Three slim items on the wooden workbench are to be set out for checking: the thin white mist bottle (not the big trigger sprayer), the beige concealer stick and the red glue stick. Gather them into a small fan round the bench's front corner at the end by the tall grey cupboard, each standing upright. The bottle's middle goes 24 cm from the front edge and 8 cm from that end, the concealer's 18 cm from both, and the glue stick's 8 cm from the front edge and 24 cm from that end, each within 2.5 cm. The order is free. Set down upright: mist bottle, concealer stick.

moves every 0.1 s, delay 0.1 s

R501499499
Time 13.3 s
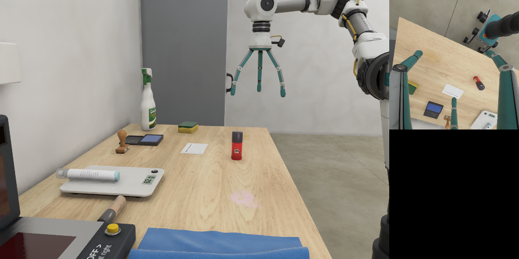C513 R559528524499600500476500403175t500404700i583548700m417548700e644448553

B500502501
B501509505
B503518510
B504528515
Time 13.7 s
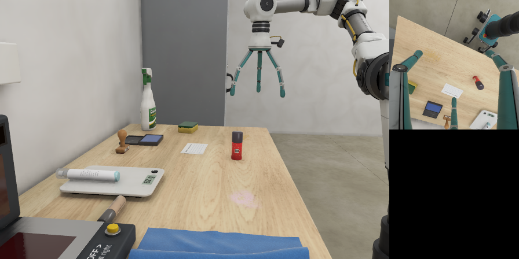C513 R558529523499600499476499403175t500404700i583548700m417548700e643448552

B505537520
B506545524
B507551527
R500498497 B507556531
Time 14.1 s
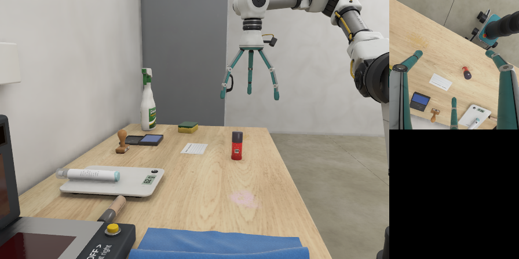C513 R544528496500600500484500401175t500404700i583548700m417548700e625447531

B508561534
B508565536
B508568538
B508570539
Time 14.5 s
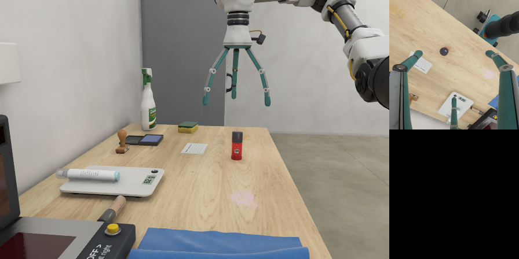C513 R528528459500600500494500400175t500404700i583548700m417548700e605447503

B509571539
B509569538
B508567537
B508564535
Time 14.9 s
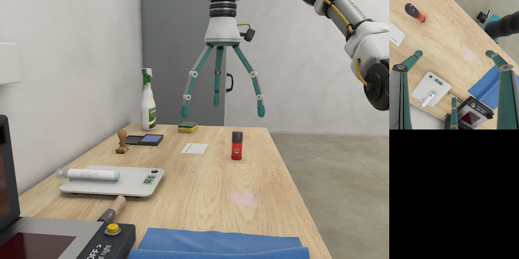C513 R516528423500600500504500400175t500404700i583548700m417548700e591448478

B508559533
B507553530
B506547526
B505539521
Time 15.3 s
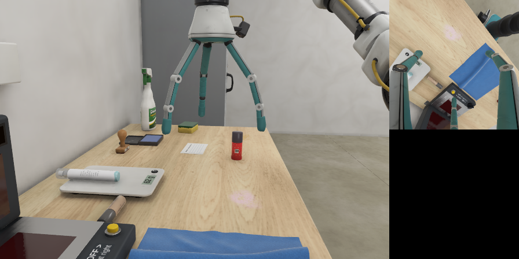C513 R508528388500600500514500401175t500404700i583548700m417548700e577448450

B504531517
B503522513
B502513508
hold
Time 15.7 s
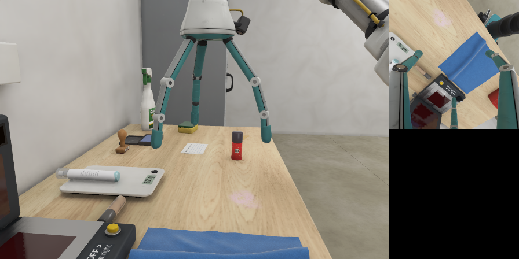C513 R506528370500600500518500402175t500404700i583548700m417548700e571449434

hold
hold
hold
hold
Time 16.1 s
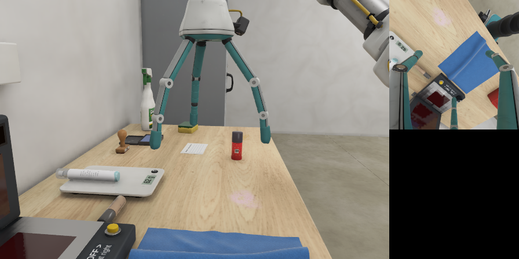C513 R506528371500600499519500402175t500404700i583548700m417548700e570449432

hold
hold
hold
hold
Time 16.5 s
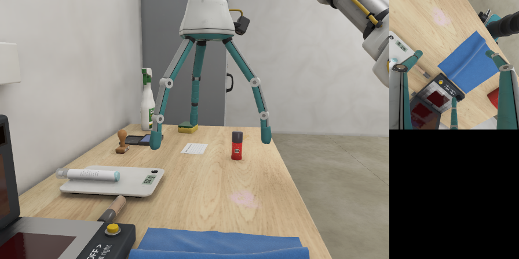C513 R506528370500600500519500402175t500404700i583548700m417548700e570448431

hold
R493501506t500504500i497498500m503498500
R484503513500499500500t500509500i492495500m508495500
R471505522500497500500t500512500i490494500m510494500
R462507528500495500500t500511500i490495500m510495500
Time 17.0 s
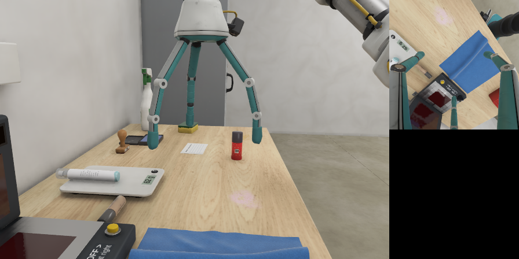C513 R503529372500600500519500402164t500411700i577544700m423544700e569449432

R455509533500492501500t500511500i490495500m510495500
R450510537500489501500t500511500i490495500m510495500
R447512540501486501500t500511500i491494500m509494500
R445513542501484501500t500511500i491494500m509494500
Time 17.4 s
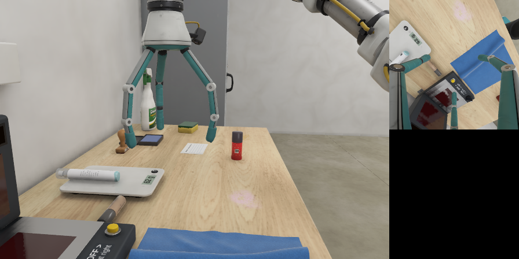C513 R487532384500600499529499404134t500427700i564537700m436537700e564453432

R445514543501482501500t500511500i491494500m509494500
R446514545500481501500t500511500i490495500m510495500
R447515546500481501500t500511500i490495500m510495500
R448516546501480501500t500511500i490494500m510494500e466526493
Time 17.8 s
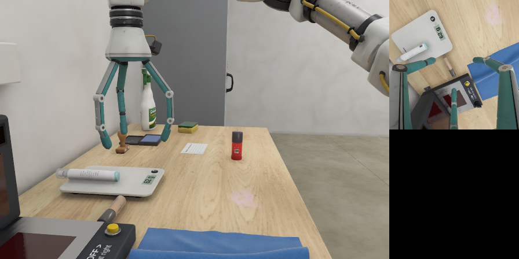C513 R469537399501600499548499412106t500441700i552530700m448530700e554458431

R449518545501480502500t500511500i490494500m510494500e462526489
R450518544501480502500t500512500i490494500m510494500e462527486
R453518542501481502500t500510500i490494500m510494500e461528483
R457517539501482502500t500511498i486492498m514492498
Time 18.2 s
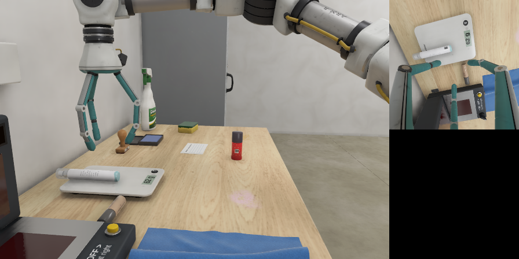C513 R452544414501600499566499425076t500457700i539522700m461522700e542465427

R463517534500485501500t500502500i499499500m501499500
R470517529501488501500t500499500i501501500m499500500
R479516522501492501500t500498501i503502501m497502501
R486515515
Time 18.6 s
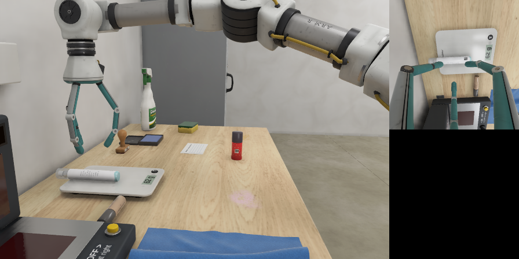C513 R439550426501600499578499437065t500461699i534520699m466519699e530474421

R493510508
hold
R500500500
R502498499500500501500
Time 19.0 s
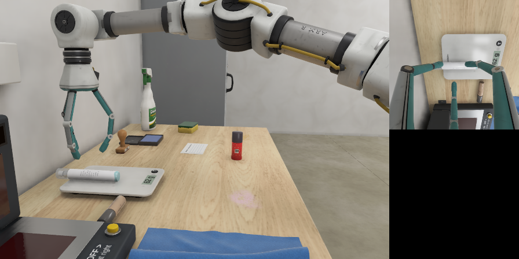C513 R436554429500600499579500439065t500461700i534519700m466519700e526479418

hold
hold
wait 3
R504498498
R504497497
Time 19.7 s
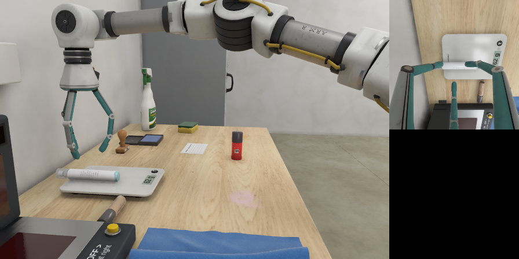C513 R436553429500600499579500439065t500461700i534519700m466519700e527479419

hold
R503497498
hold
hold
R503506500
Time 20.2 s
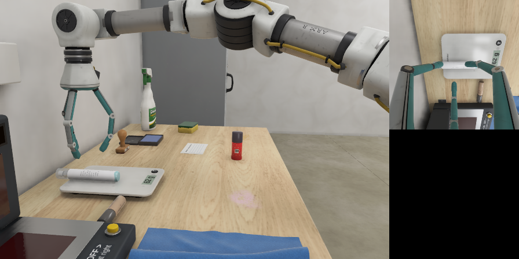C513 R436553429500600499579500439065t500461700i534519700m466519700e527478419

R503514502500499500500
R504521502
R504524501501499500500
R504523499
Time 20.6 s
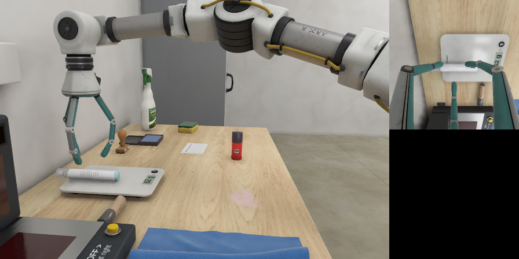C513 R437558429500600499580500440065t500461700i534519700m466519700e527480420

R503522499
R502519499
R502516499
R502511499
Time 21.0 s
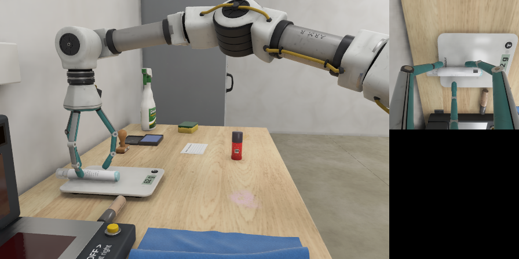C513 R437566430500600500580500440065t500461700i534519700m466519700e527482421

R502507499
hold
R502501499
hold
